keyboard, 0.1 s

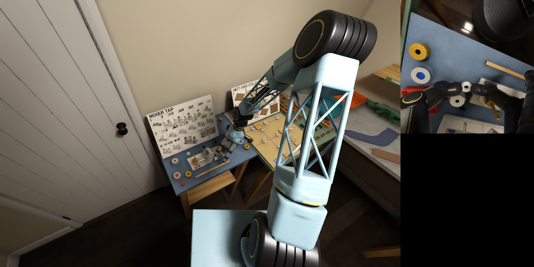R 197 839 579, -6 100 -6, -68 -9 -72, 14, tips 0 -21 158, 30 115 164, 0 16 160, -30 119 162. Base. Camera 906, 0 77 64, 100 0 0

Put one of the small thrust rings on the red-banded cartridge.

> a10 r23 e9 x14 index 0 -1 1 middle 0 -1 0
